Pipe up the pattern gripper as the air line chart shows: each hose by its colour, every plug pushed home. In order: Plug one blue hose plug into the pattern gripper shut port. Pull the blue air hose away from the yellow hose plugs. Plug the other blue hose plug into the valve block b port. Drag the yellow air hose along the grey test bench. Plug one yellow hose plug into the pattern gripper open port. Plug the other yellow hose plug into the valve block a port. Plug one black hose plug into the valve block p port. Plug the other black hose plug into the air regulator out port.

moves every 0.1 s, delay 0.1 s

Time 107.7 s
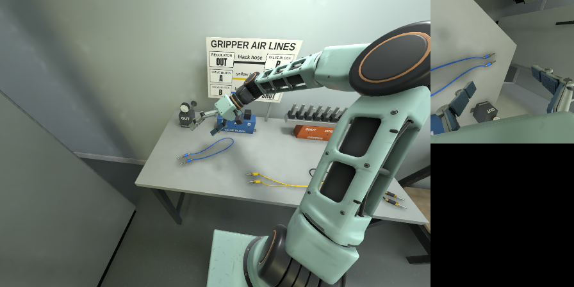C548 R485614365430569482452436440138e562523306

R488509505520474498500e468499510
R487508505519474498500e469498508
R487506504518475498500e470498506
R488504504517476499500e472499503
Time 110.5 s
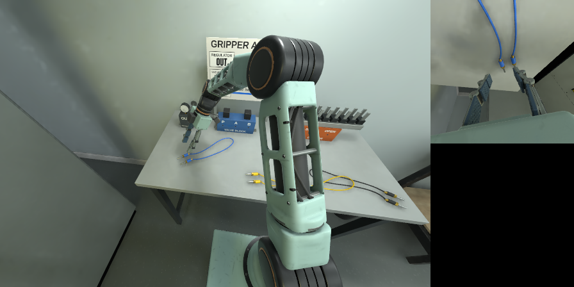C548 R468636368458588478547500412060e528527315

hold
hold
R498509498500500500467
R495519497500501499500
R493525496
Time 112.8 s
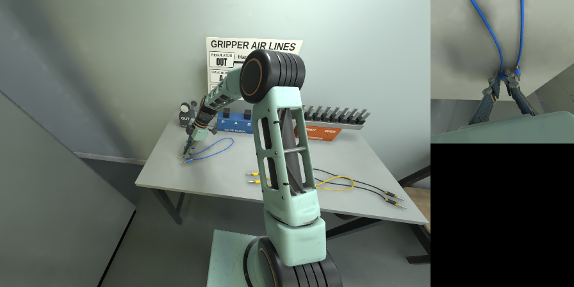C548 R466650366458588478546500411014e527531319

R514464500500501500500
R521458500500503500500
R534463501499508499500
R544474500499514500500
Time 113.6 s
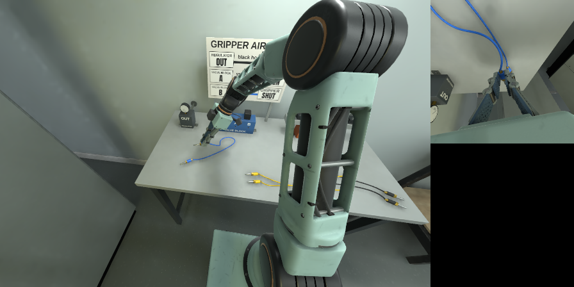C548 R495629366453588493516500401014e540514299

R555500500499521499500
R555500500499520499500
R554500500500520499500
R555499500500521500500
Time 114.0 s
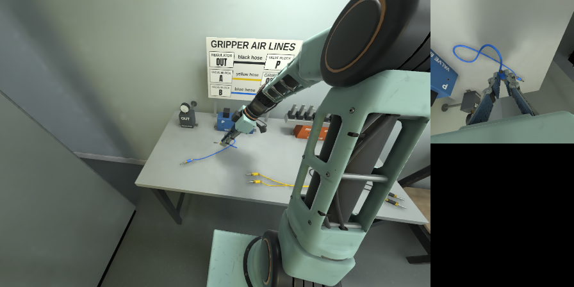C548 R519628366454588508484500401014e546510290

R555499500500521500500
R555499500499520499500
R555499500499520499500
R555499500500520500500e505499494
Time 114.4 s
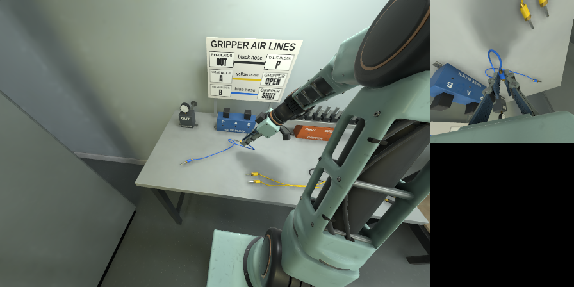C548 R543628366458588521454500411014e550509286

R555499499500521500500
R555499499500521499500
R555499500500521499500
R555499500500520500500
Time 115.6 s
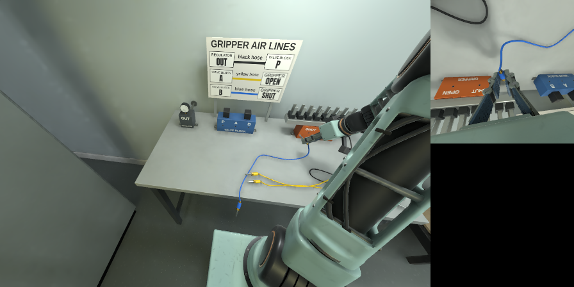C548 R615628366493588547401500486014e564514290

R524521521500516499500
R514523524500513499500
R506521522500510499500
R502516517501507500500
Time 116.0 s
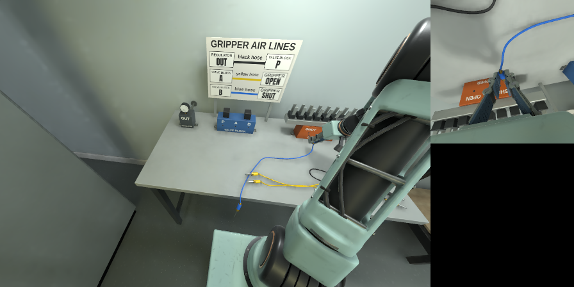C548 R625637374504589546400500509014e567520299

R500509509
hold
hold
R499500500
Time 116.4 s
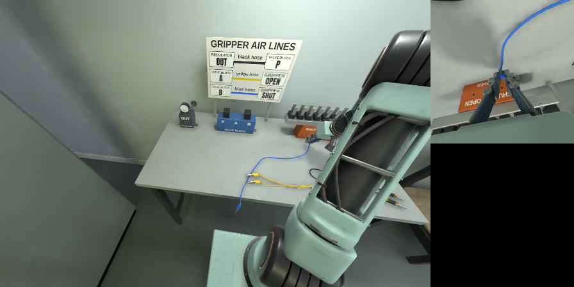C548 R625640378506588547401500513014e568522301

hold
hold
hold
hold
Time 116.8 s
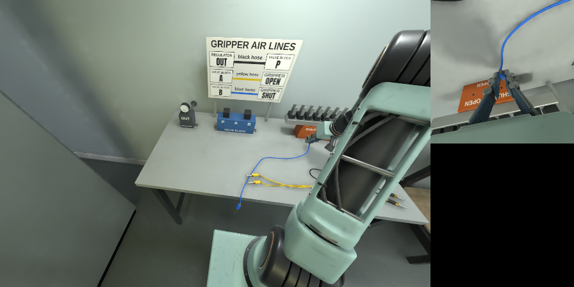C548 R625640378506588547401500513014e568522301

hold
hold
R505500502
R510500504499500500500e501506509
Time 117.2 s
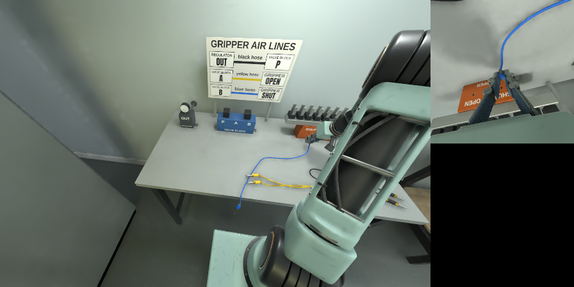C548 R625640378506588547401500513014e568522301

R512501505
R509501507499500500500
R506500506
R503499507
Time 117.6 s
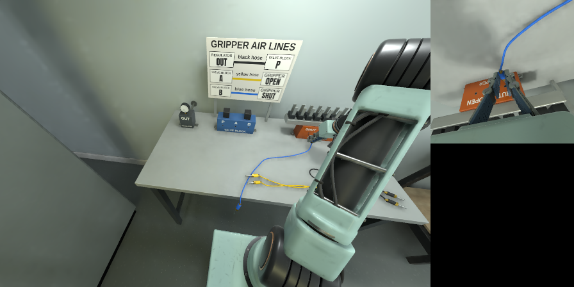C548 R630640380506589545401500513014e569525305

R502500507
R501500506
R501499504
R500500503
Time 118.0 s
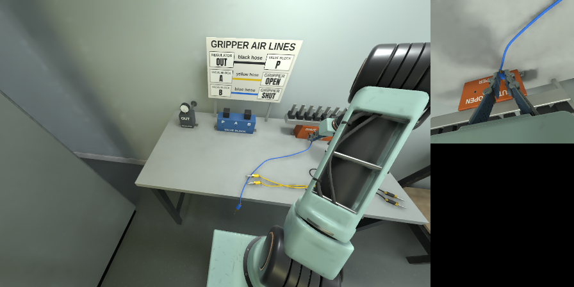C548 R631640383506589545401500513014e569527307

hold
hold
R500500503
R501500507
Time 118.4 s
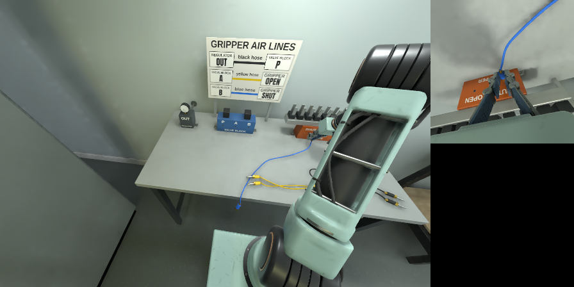C548 R631640383506589545401500514014e569527307

R501500509
R501500509
R500501509
hold
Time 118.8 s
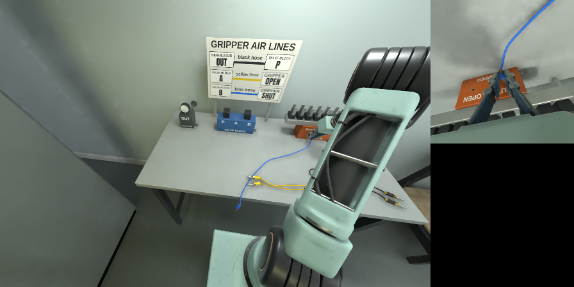C548 R631640386506589545401500513014e569528309

R500500503
hold
hold
R500500507
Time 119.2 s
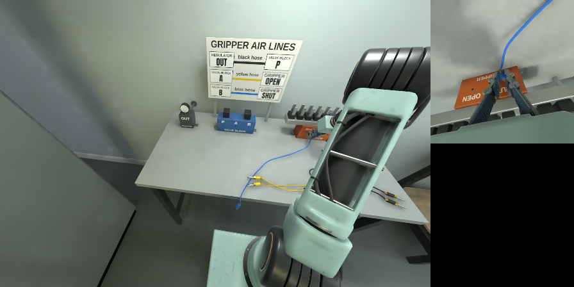C548 R631640386506589545401500513014e570528309

R501500511
R501500515
R502501518
R501501517
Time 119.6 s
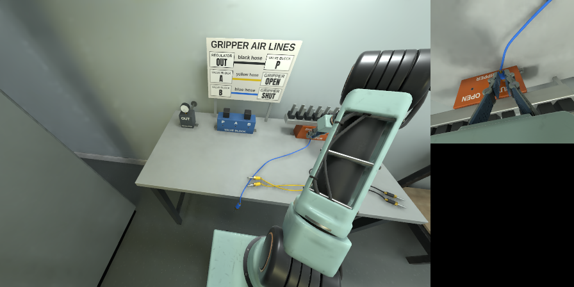C548 R632640389506590544401500513014e570530311

hold
hold
R500500504
R499500499
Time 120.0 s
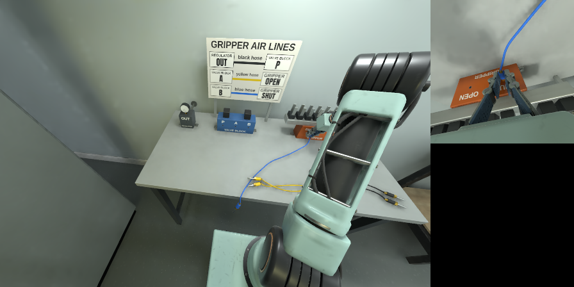C548 R632640390506590544401500513014e570530311

R499500498
hold
hold
hold
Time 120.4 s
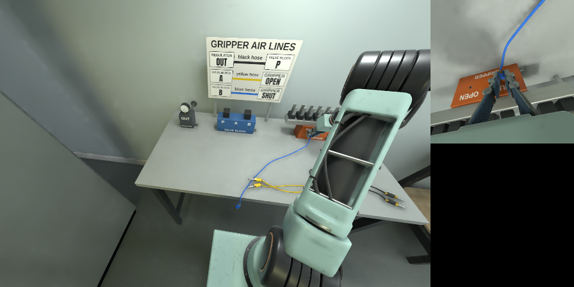C548 R631640389507589545401501514014e569529310

hold
hold
hold
hold
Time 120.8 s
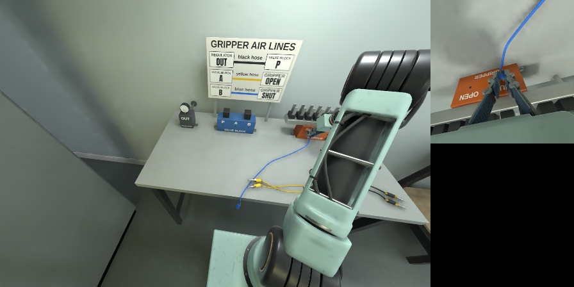C548 R631640389507589545401501514014e570529310

hold
hold
hold
hold
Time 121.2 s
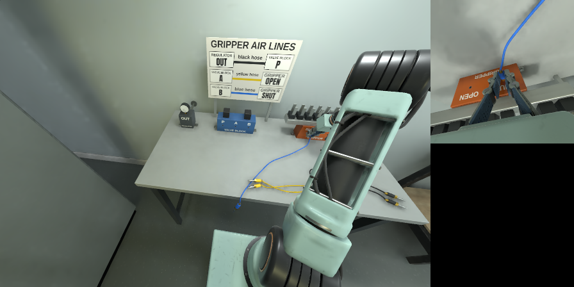C548 R631640389507589545401501514014e570529310

hold
hold
hold
hold
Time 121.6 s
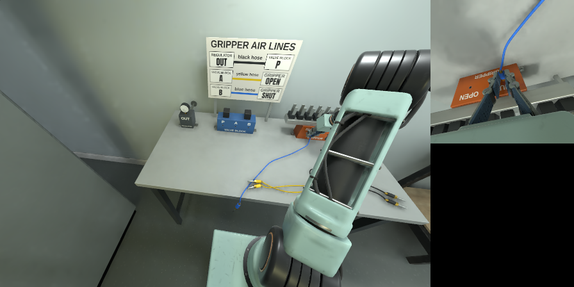C548 R631640389507589545401501514014e570529310

hold
hold
hold
hold
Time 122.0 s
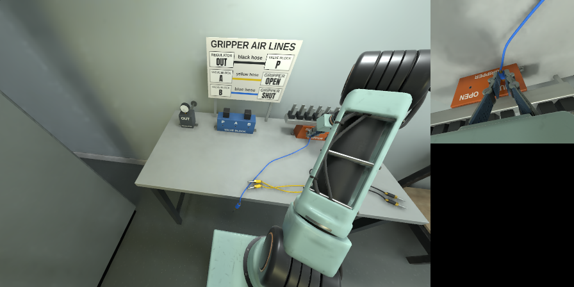C548 R631640389507589545401501514014e570529310

hold
hold
hold
hold
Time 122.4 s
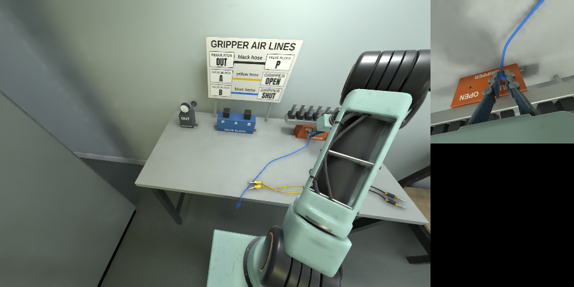C548 R631640389507589545401501514014e570529310

hold
hold
hold
hold
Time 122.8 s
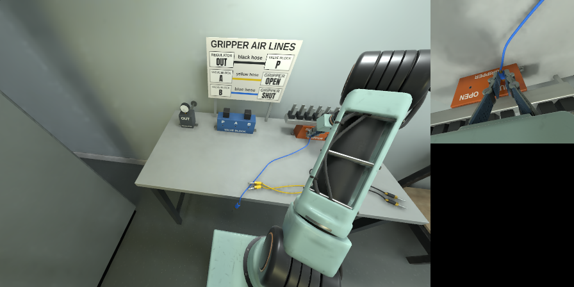C548 R631640389507589545401501514014e570529310

hold
hold
hold
hold
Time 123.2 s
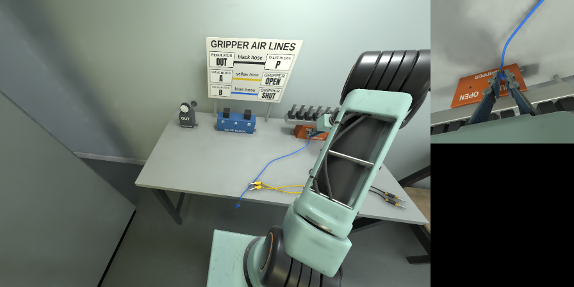C548 R631640389507589545401501514014e570529310

hold
hold
hold
hold
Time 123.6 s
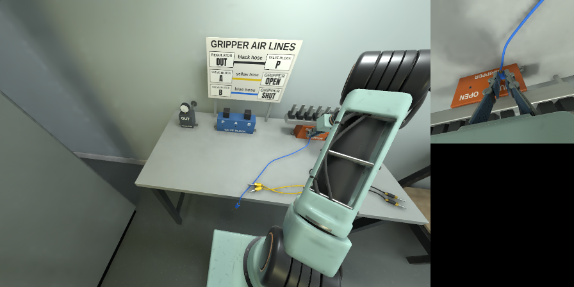C548 R631640389507589545401501514014e570529310

hold
hold
hold
hold
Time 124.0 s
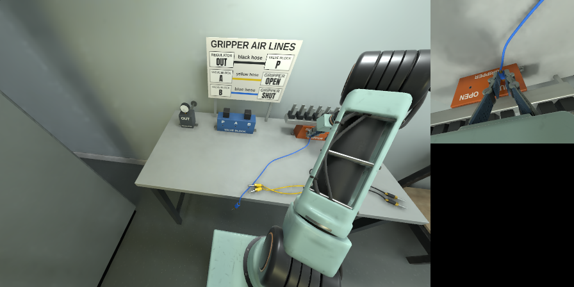C548 R631640389507589545401501514014e570529310

hold
hold
hold
hold
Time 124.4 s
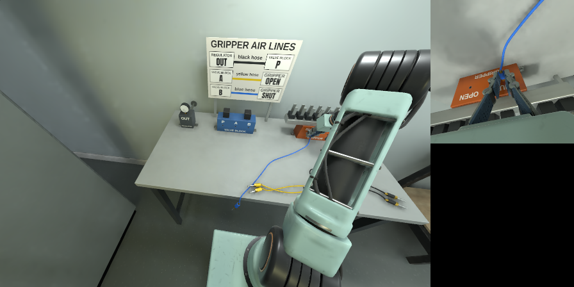C548 R631640389507589545401501514014e570529310

hold
hold
hold
hold
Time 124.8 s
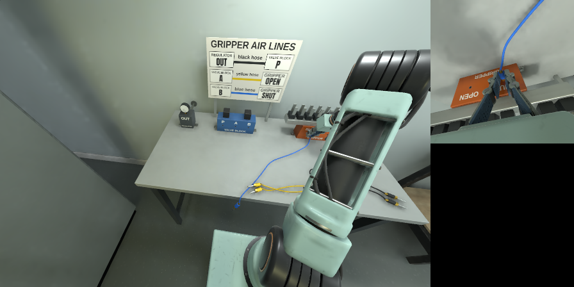C548 R631640389507589545401501514014e570529310

hold
hold
hold
R500499499500500500513
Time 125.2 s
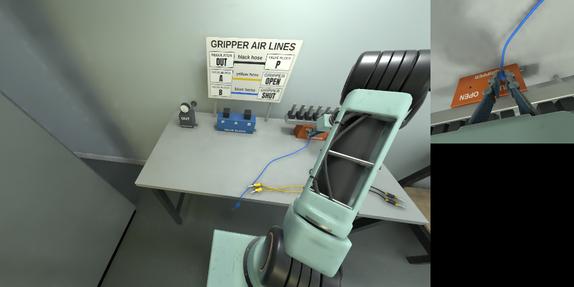C548 R631640389507589545401501514014e570529310

R500499500
hold
R500499499
R499492493
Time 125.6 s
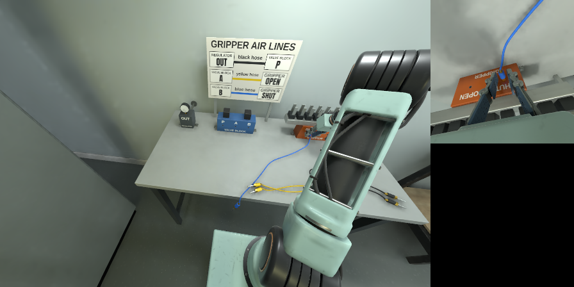C548 R631640389507589545401501514027e570529310

R497482485500499501500
R493473476500498500500
R488470469499496500533
R476475465497491500500
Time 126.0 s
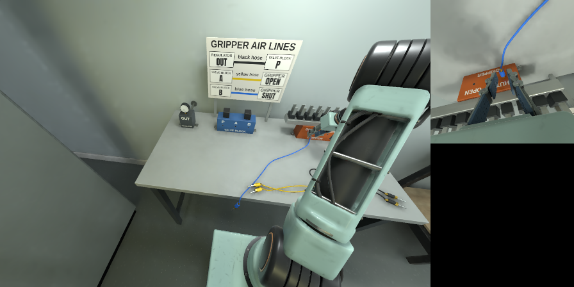C548 R629631381506589546401501512027e565521300

R468485465495486500500
R461493466494482500500
R458497467494481500500
R456499467494481500500
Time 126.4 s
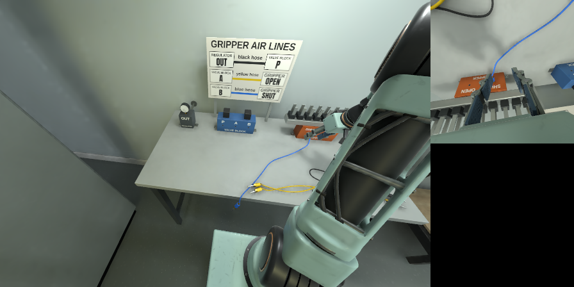C548 R615625366497591540401501490060e559512289

R456500467494480499500
R456500467494480498500
R457499467494481498500
R457500467494481498500
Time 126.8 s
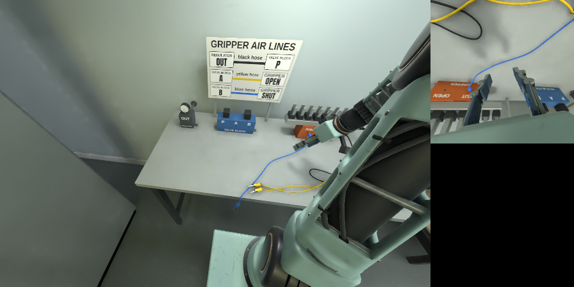C548 R596624352489594531407501462060e551506278

R457501467494480498500
R457503467494481498500
R457507467495481498500
R459511468495481497500
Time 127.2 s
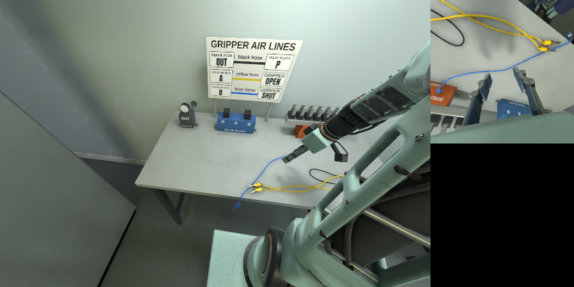C548 R577625338485597520422501438060e544503266

R460515469495482497500
R462518471496483497500
R466519473497484497500
R474516480498488498500
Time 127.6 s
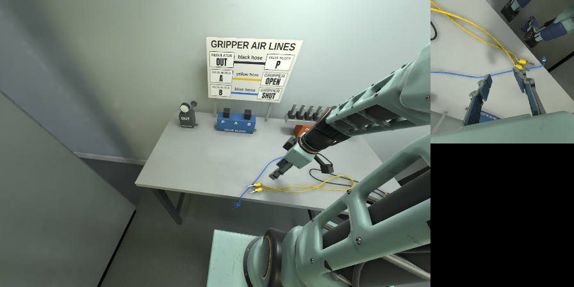C548 R560631325486598511441500419060e541502258

R483511487498492499500
R492505494499496499500
hold
hold
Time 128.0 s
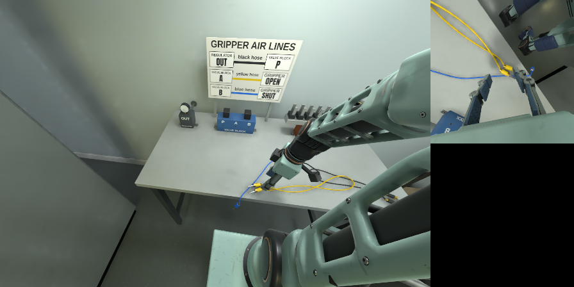C548 R554635320487599508450500413060e540502257

hold
R496501499500494501484
R492501498501487502500
R488501497501481503500
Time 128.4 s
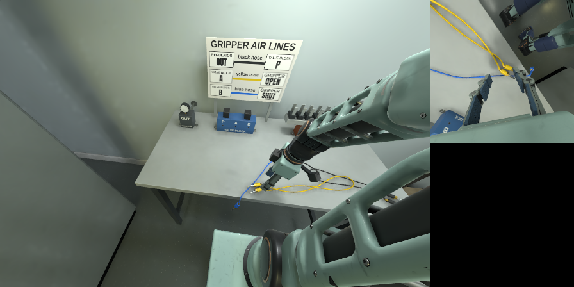C548 R553635319485599507456500410054e540502258

R484501496501476504500
R482502496501473505500
R482502496501473505500
R482502496501472505500
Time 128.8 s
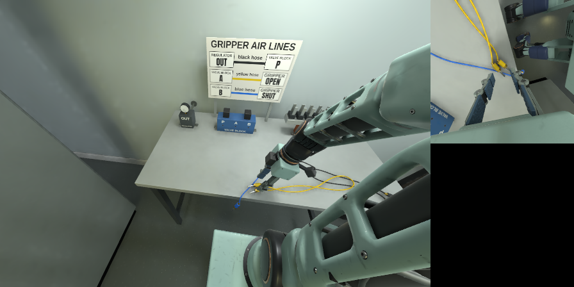C548 R546636318477597502490499400044e541502261

R482502496500472505500
R482502495499473505500
R482502495499472505500
R483502495498473504500
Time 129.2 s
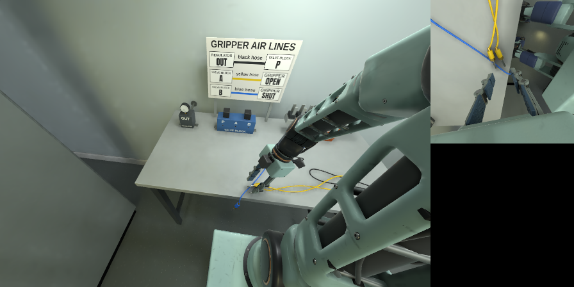C548 R538637316471595490532500405044e541503268

R485501496498476503500
R488501497499482503500
R492501498499488502500
R496500499499494501500
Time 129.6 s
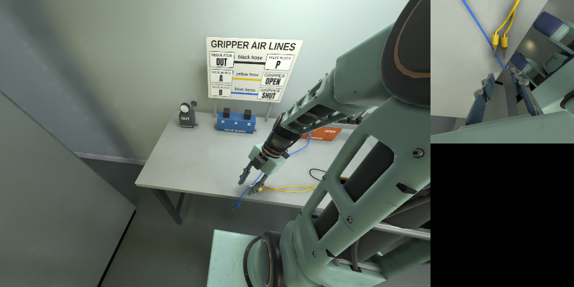C548 R532637314472594479561500421044e541504273

hold
hold
hold
R498511497500499500474
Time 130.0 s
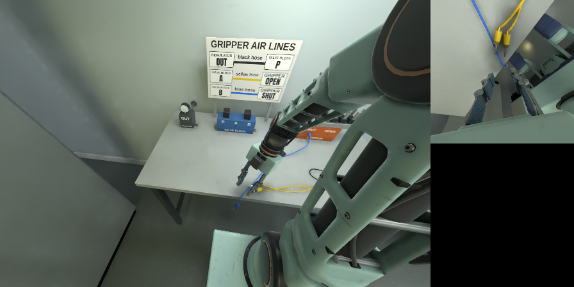C548 R532637314472593477563500423044e541504274

R496522495500498500500
R496525496501498500500
R497522497501498500500
R498518498e498506516
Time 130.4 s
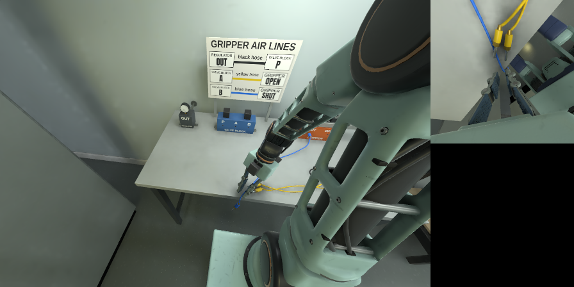C548 R530647312473593476566500425018e541507282

R500513500500500500482
R500506500
hold
hold
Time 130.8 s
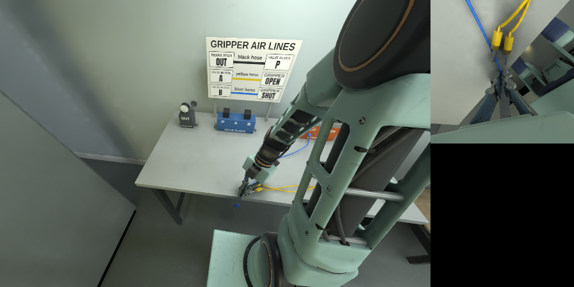C548 R530650312473593476566500425004e541508285

hold
hold
R497502502
R491501505
